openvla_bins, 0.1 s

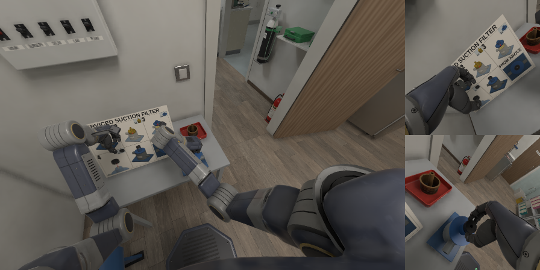R -53 81 715, -1 63 78, 84 -42 35, 27, tips 14 24 124, 23 67 125, 5 66 125, -10 42 56, -22 42 51. L -363 42 587, 0 63 78, 25 76 -61, 44, tips 15 -18 124, 23 -76 125, 6 -77 125, -10 -41 66, -21 -39 59. Base. Camera 750, 0 -63 -78

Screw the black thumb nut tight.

128 128 128 128 128 128 34 127 119 131 129 133 130 127 132 130 128 128 128 128 128 128 128 128 128 128 128 128 117 128 128 128 128 128 128 128 128 128 128 128 128 128 128 128 128 128 128
